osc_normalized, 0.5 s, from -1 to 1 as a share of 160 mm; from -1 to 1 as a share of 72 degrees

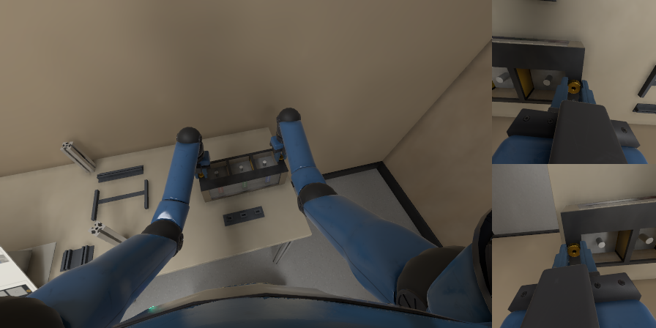R 636 -211 132, 0 0 -100, -23 97 0, 24. L 585 123 130, 0 0 -100, -2 100 0, 25. Base. Camera 101 -7 908, 55 -6 -83, -10 -99 0

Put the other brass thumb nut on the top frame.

[0.000, 0.000, 0.000, 0.000, -0.002, -0.006, 0.25, 0.000, 0.000, 0.000, 0.000, 0.000, 0.002, 0.19, 0.000, 0.000, 0.000]
